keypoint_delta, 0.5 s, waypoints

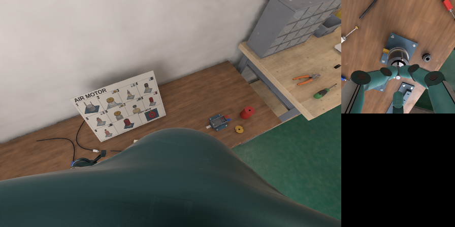R -327 700 42, 0 100 0, 30 0 -96, 28, tips 0 -10 153, 9 5 153, -39 23 153. Base. Camera 840, 0 90 44, 100 0 0

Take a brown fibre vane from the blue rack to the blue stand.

R499505498501501500500501499t500500500i501500500m500500500 B500500500
